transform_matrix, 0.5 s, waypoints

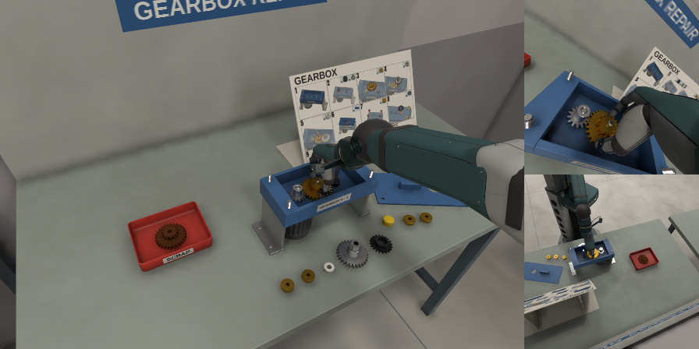R 507 -400 135, 6 6 -100, 64 -77 0, 31, tips 15 16 124, 15 80 125, 7 44 69. Base. Camera 369 170 699, 32 -65 -69, -88 -47 3
matrix: 0.764 0.642 0.062 0.507 0.640 -0.766 0.056 -0.400 0.084 -0.003 -0.996 0.135; gripper: 0.031; thumb: 0.015 0.016 0.124; index: 0.015 0.080 0.125; middle: 0.007 0.044 0.069
base: 0.000 0.000 0.000

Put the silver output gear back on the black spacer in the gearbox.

matrix: 0.777 0.625 0.069 0.493 0.622 -0.780 0.060 -0.395 0.092 -0.004 -0.996 0.172; gripper: 0.029; index: 0.015 0.077 0.125; middle: 0.007 0.044 0.074
